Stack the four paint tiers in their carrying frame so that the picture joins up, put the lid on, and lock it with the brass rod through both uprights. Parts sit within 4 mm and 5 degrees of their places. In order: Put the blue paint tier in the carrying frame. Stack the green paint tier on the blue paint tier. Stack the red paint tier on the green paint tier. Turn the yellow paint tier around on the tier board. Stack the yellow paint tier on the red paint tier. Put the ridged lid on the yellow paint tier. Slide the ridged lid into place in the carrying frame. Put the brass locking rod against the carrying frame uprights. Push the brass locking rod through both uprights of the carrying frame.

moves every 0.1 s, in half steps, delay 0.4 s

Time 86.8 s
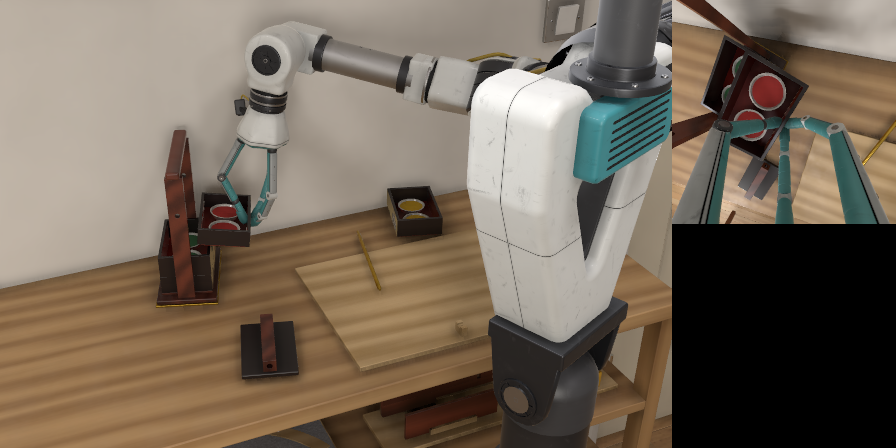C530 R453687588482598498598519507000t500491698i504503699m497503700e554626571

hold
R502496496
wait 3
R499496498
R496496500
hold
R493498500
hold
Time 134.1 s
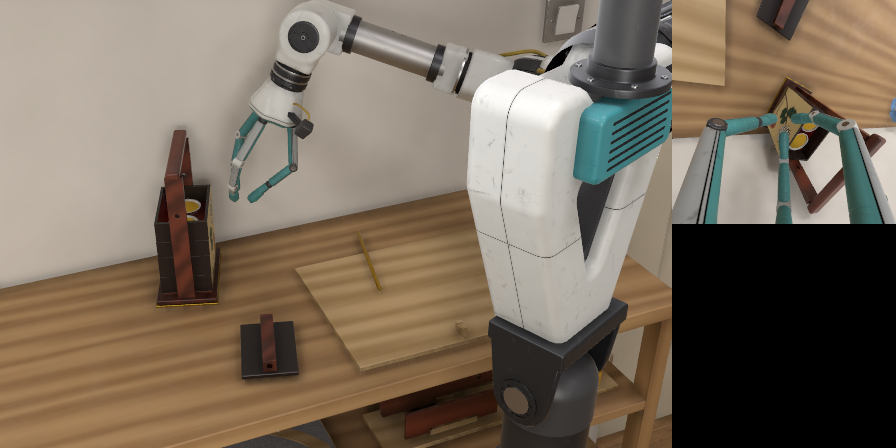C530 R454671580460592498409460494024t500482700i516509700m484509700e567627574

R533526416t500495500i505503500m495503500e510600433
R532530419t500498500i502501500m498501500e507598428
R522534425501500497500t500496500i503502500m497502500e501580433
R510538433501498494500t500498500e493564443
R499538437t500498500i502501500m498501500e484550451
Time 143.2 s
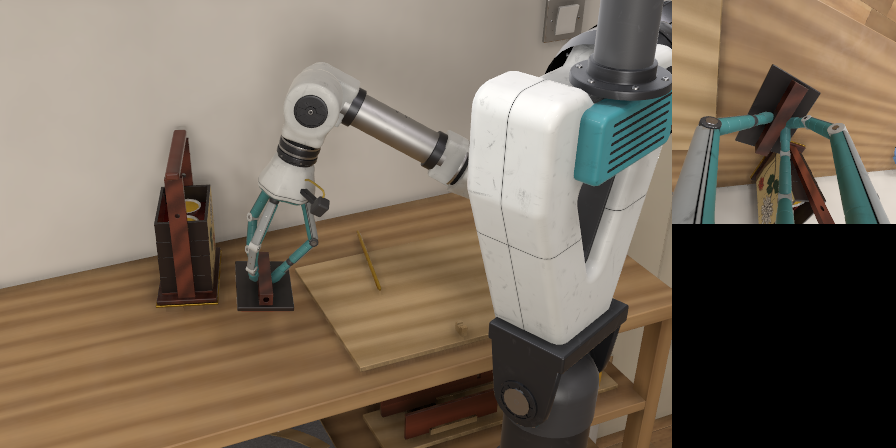C530 R460687548469595497406468489011t500476698i504504699m497504699e564657550

R480462566500504500500
R477466566502504499500
R477468566502504499500
R477468566502504499500
R477468566
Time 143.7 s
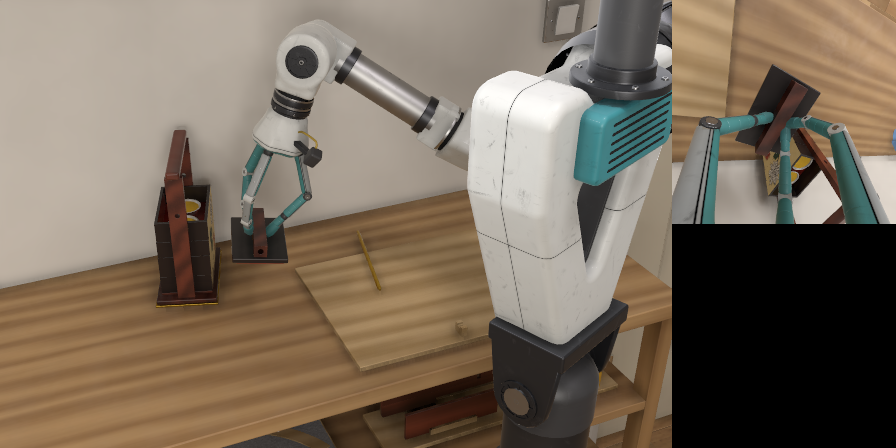C530 R458676563469595496406469489011t500476698i504504699m497504699e560649557

R476470564503504501500
R472478557
R468488548
R466496540
R467498534
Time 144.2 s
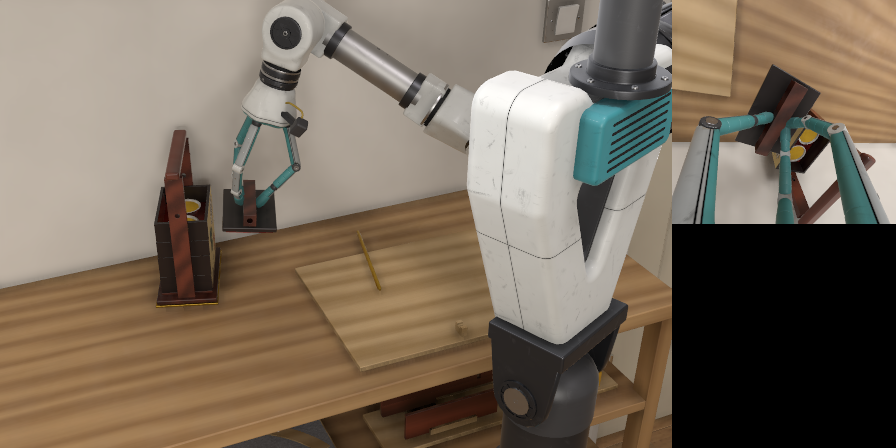C530 R453670577469595497405469491011t500476698i504504699m497504699e554641561

R470500523
R475500513
R479500504
R480500503
hold
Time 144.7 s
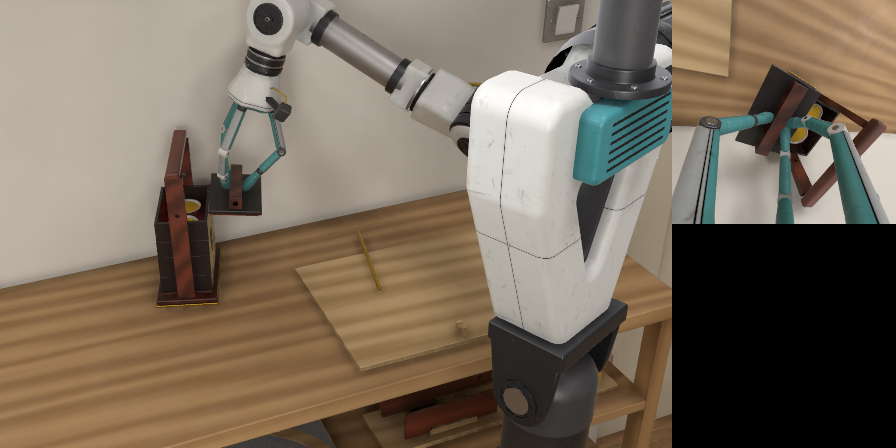C530 R447669586469595498405469492011t500476698i504504699m497504699e548635563

hold
R498498497
hold
hold
hold
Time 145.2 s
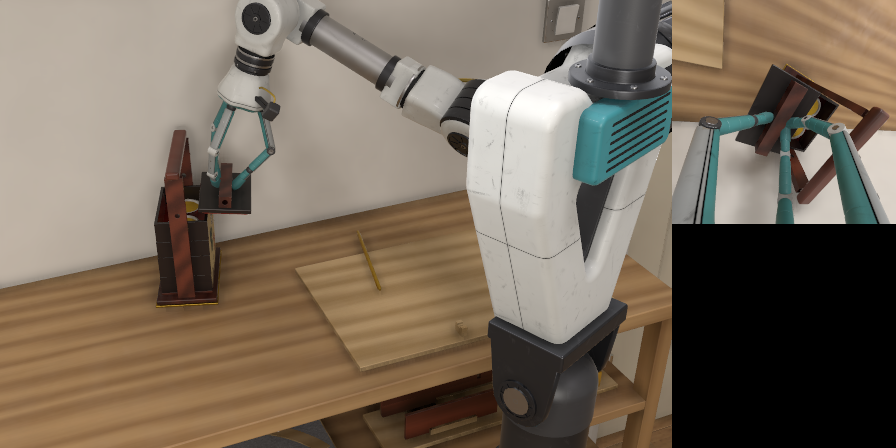C530 R443669588469595499405469492010t500476698i504504699m497504699e545633563

hold
R495498496497500499500
R491498496
R486496497
R486494497
R486496497
R486496497
R485496495
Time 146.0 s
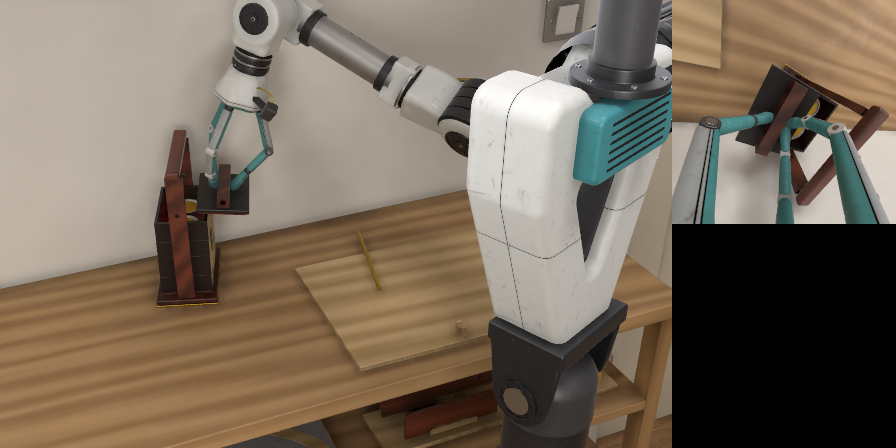C530 R442669588469595498405469492010t500476698i504504699m497504699e544633563

R485496495
R485498495
R487498494
R487498494
R485498495
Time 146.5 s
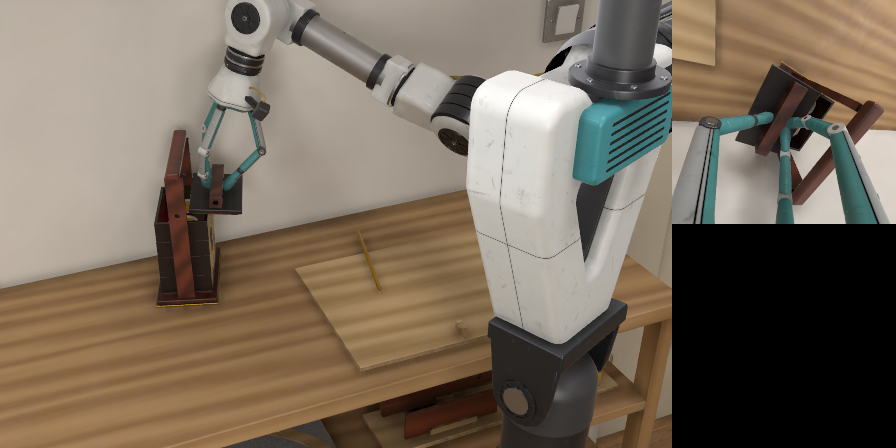C530 R439669588469595497405469492010t500476698i504504699m497504699e541631562

R486496497
R486496497
R489496497
R491498496
R492500495
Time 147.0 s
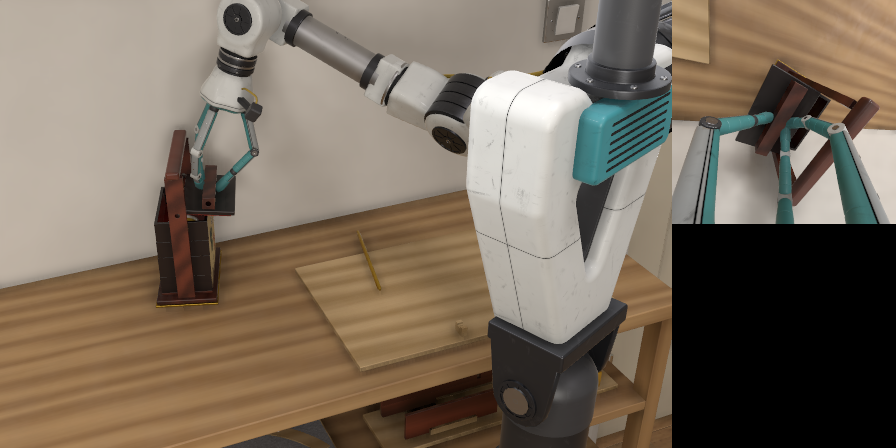C530 R436670587469595497405469492010t500476698i504504699m497504699e539630562

R492500495
R495500496
R498500497
R500500496
R500502496
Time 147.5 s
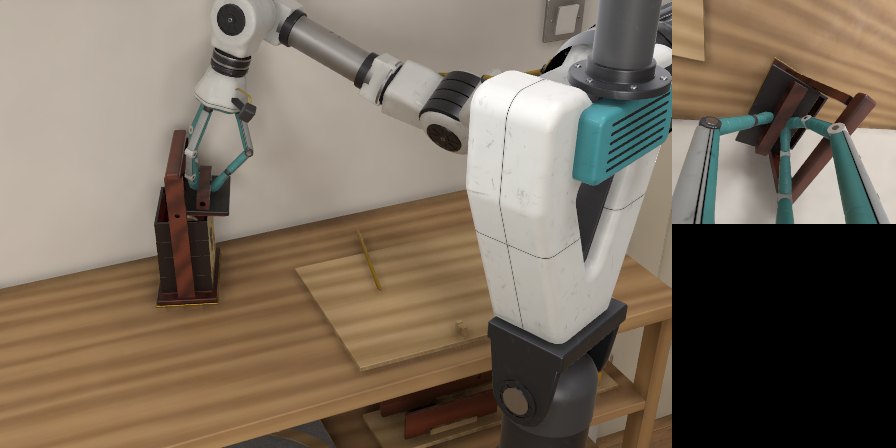C530 R434670587469595497405469493010t500476698i504504699m497504699e537629561

hold
R500502496
hold
hold
hold
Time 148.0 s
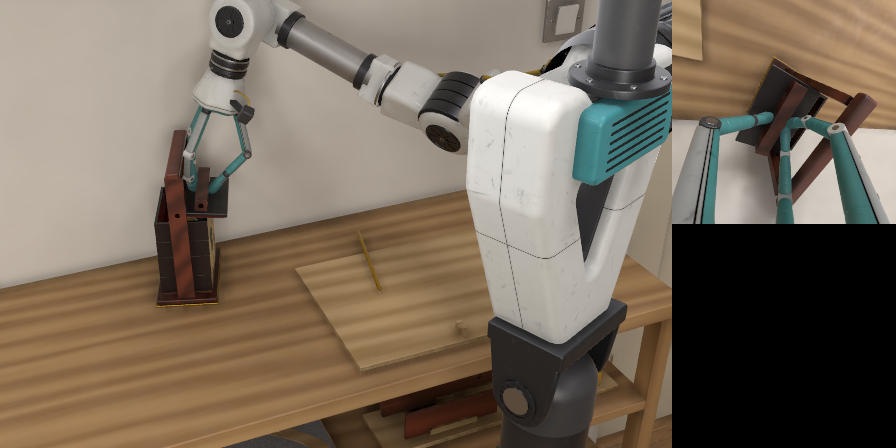C530 R433671587469595497405469493010t500476698i504504699m497504699e536629561

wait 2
R499498498
hold
R499498498
R501500497
hold
R501502497
R501496497
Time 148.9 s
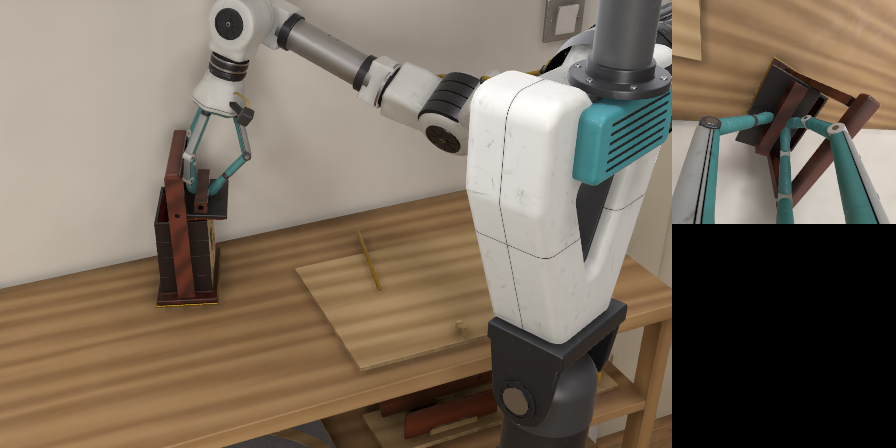C530 R433671587469595497405469493010t500476698i504504699m497504699e536629561

hold
hold
hold
hold
hold
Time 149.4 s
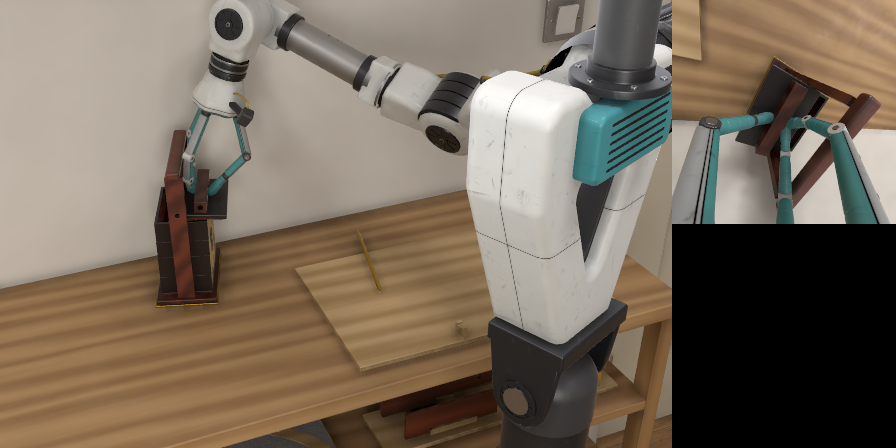C530 R433671587469595497405469493010t500477698i504504699m497504699e536629561

Rt500517495i480487489m521486489
Rt500514497i484489492m517488492
Rt500511497i487491493m514489493
Rt500510498i489492495m512491494
Rt500509498i490493495m510492495
Rt500508498i491494496
Rt500508498i492494496m509493496
Rm508493496
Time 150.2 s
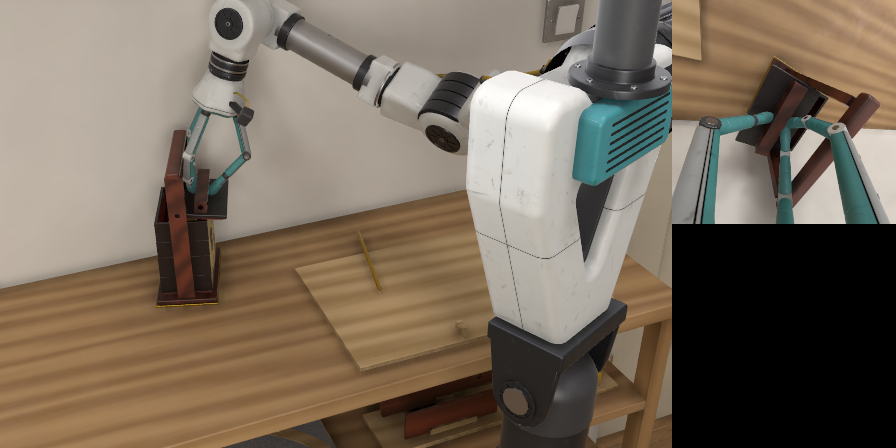C530 R433671587469595497405469493011t500476699i505504699m497504699e536629561

Rt500507499i493495497
Rm507494497
R502498496t500505499i495496498m505495498
R505498497500500504500t500502499i498499499m502499499
R505498497500500507500t500500499i501500500m500501500
R505498497t500499500i501501500m499501500
R503496498t500498500i501500500m498500500
Rt500498500i502501499m498500499
Rt500495500i506503500m493503500
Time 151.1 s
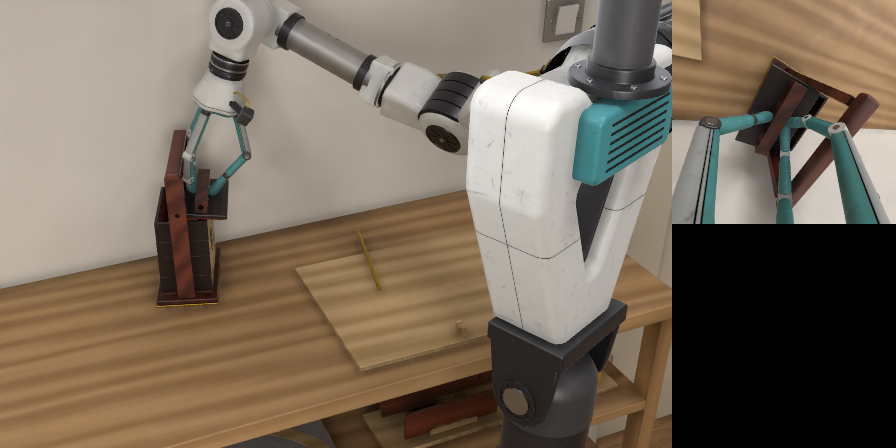C530 R433671587469595497405469492013t500474699i506504699m496504700e536630561

R501494497499500503500t500495500i512506500m488506500
R502492496499500506500t500497500i512506500m486506500
R503490498500500507500
R503488498500500507500t500499501
R503486498501500509500
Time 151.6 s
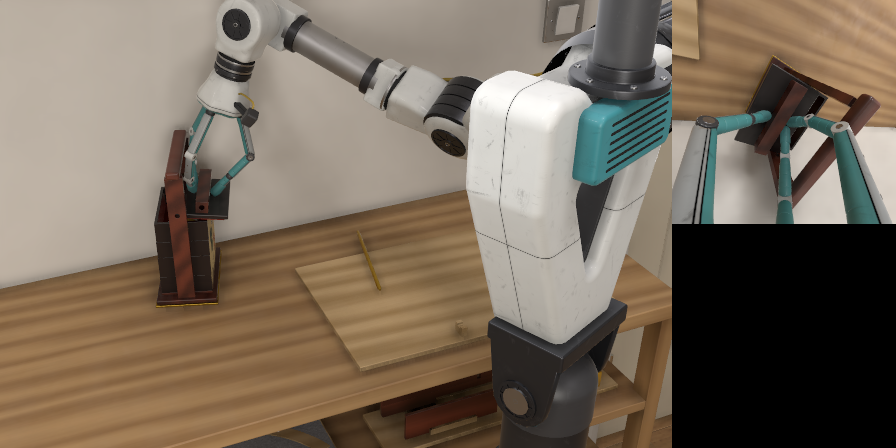C530 R433671588466594497406466493021t500471699i509507699m493506699e538631561

R503486498501500509500
R503488498499500510500t500502500
R503488498t500503500
R502492496499500506500t500504500
Rt500505500
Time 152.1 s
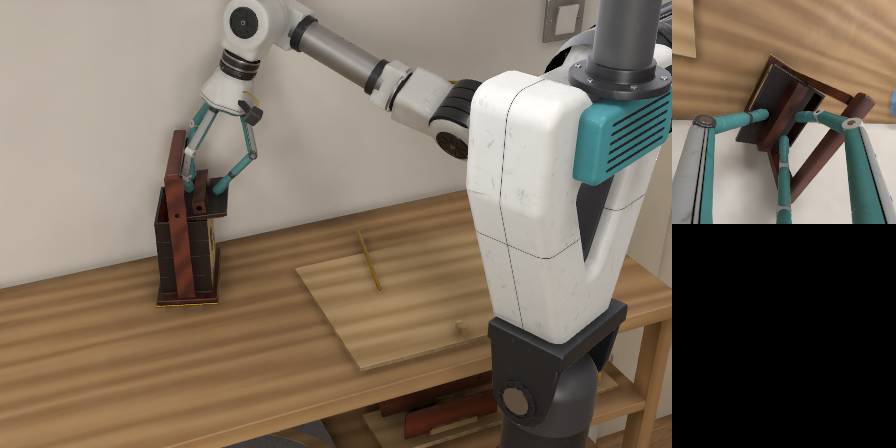C530 R434669588462593497408462493042t500467700i521513699m479512699e541633561

Rt500505500
R501496497
hold
hold
Rt500504500i499499501m502499500
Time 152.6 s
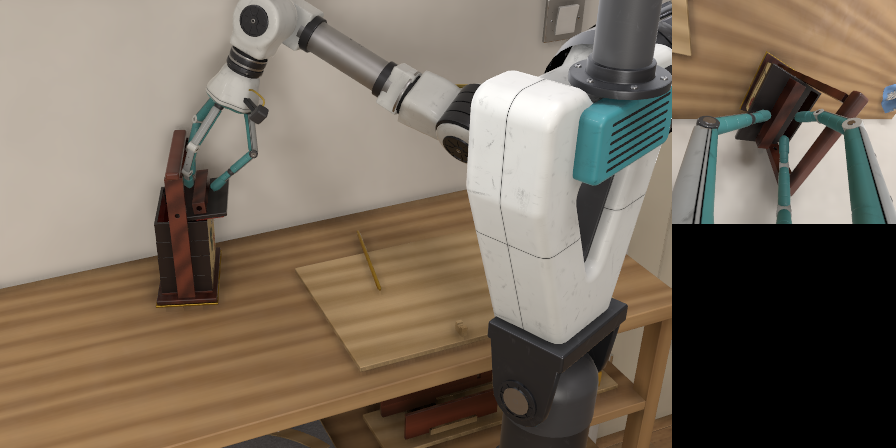C530 R434668588458591496410458493039t500472700i521513699m479512699e543634561

R505496497t500505500i497497501m504498500
R510496496t500501500i500499500m501500500
R512496497t500510497i487493496m512493496
R515498498t500505500i496498500m503498500
R515498498i497498501m503498501
R515498498500498500500t500502501i499499502m500500502
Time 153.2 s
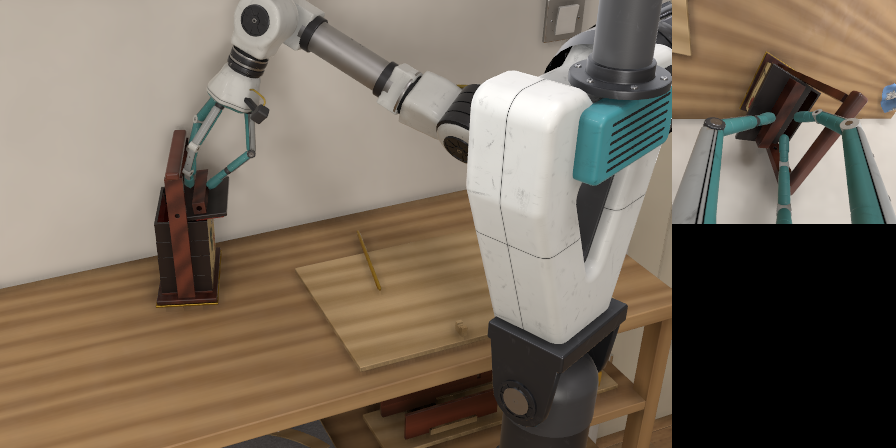C530 R434668588458591496410458493030t500479700i519511700m481511699e543635562

R515498498t500504500i496498500m503498500
R515498498t500505500i495497500m504497500
R515498498t500505500i495497500m504497500
R514496496t500505500i496497500m504498500
R514496496t500505500i495497500m504498500
